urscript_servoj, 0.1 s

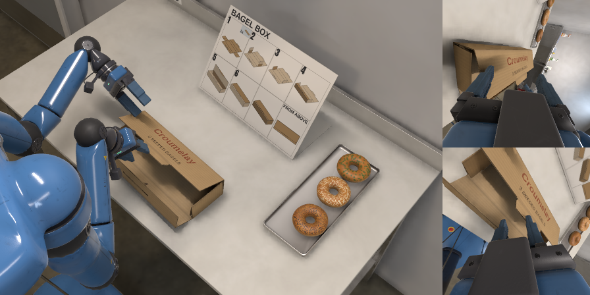R joints -47 6 122 -24 -105 -24, 432 32 140, 51 -3 -86, 74 -49 46, 40. L joints 15 20 88 63 -109 11, 547 144 149, 5 -86 -50, 4 -50 87, 92. Torso joints 681. Base. Camera -57 -720 1356, 44 39 -81, 67 -74 0
servoj([-0.8167, 0.1012, 2.1206, -0.4187, -1.8300, -0.4220]) # right
rq_move(146) # right
servoj([0.2589, 0.3502, 1.5347, 1.1081, -1.8948, 0.1932]) # left
rq_move(4) # left
set_torso([0.681])
set_base([0.000, 0.000, 0.0000])

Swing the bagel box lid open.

servoj([-0.7671, 0.1257, 2.0978, -0.3709, -1.8455, -0.5608]) # right
rq_move(153) # right
servoj([0.2535, 0.3593, 1.5031, 1.0998, -1.8764, 0.1703]) # left
rq_move(1) # left
